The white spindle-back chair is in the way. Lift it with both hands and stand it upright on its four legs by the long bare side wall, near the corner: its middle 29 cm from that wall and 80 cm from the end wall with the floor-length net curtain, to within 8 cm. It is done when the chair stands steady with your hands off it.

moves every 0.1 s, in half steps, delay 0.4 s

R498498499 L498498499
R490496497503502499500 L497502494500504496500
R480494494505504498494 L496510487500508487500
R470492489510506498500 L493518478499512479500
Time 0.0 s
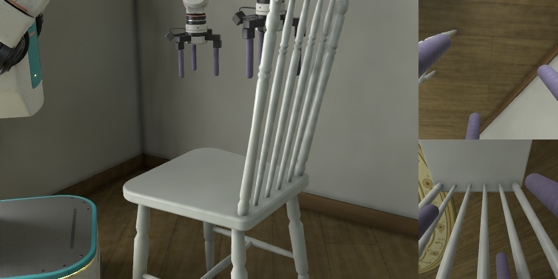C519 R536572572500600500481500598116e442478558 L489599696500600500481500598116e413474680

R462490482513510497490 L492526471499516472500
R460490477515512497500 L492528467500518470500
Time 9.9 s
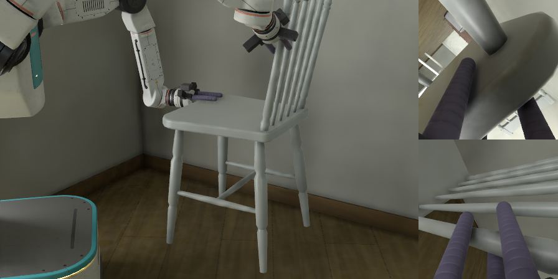C519 R551565635537548579492417554034e446482560 L509630727593500464531450581048e429536723

R510508573500498496500e528556537 L511504578503492486500
R506516553e531554523 L510510559
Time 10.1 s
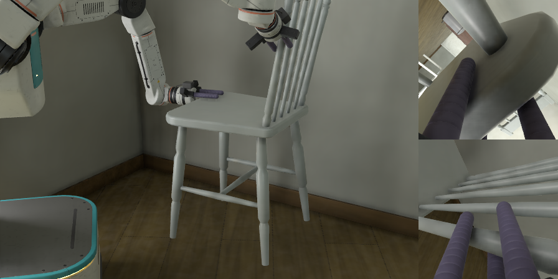C519 R553566646536549580492417555034e447486567 L510630738594500465531450581048e428540724

R504520527 L507514535
R498522508 L502514517
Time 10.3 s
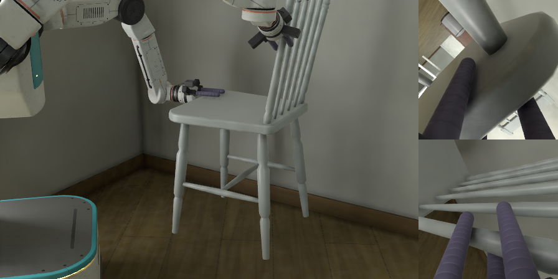C519 R555567658535549580492417555034e449491574 L511632749594500466530451582048e426546726

R496516498 L502512505
R497510494 L502506501
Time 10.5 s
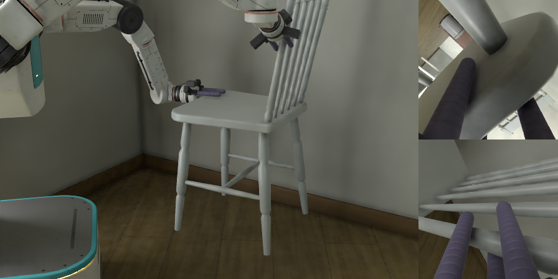C519 R556570667535549580490417555034e452496578 L512635759594500466529450582048e424554728

R497502492 L503498499501496494500
R497496492 L501492498500496496500
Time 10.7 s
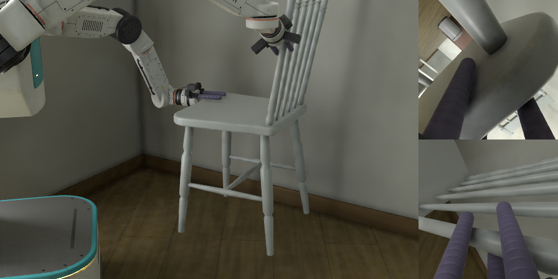C519 R557574672534548580490417554034e454501579 L513639763594499467528450582048e422562728

R497494494500500500500 L498494499499496497500
R496494495 L498498499499496497500
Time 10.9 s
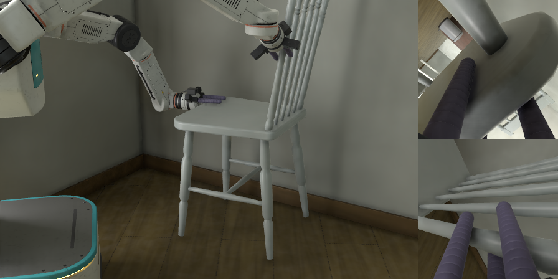C519 R557578673535548580490417554034e455503579 L513643764594499467528450582048e421568728

L498500499
hold
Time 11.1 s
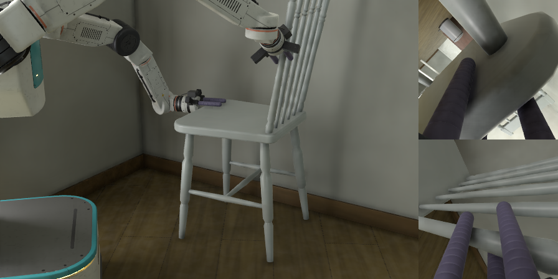C519 R557580673535548580490417554034e456504579 L513645764594499467528450582048e421570727

hold
R497490496500500500500 L498490499500500500500
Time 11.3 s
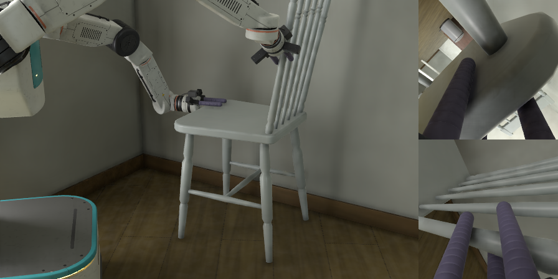C519 R558581672535548580490417554034e456505579 L513645764594500467529450582048e421571727

hold
R496490495 L497490496
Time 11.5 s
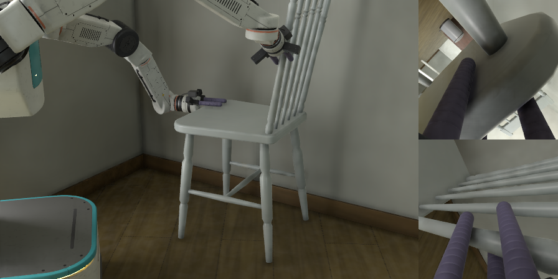C519 R557581672535548580490417554034e457505579 L513645764594500467528450582048e421571727

hold
hold
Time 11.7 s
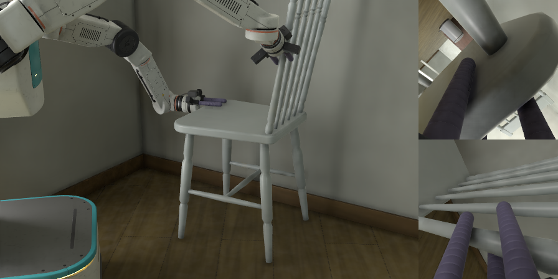C519 R557581672535548580490417554034e457505579 L513645764594500467528450582048e421571727

hold
R494488495 L497486496
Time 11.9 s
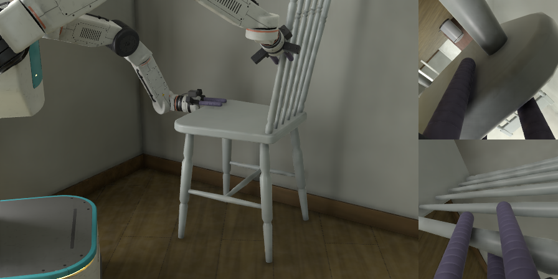C519 R558581673535548580490417554034e456505580 L513645764594500467528450582048e421571727

hold
R496486495
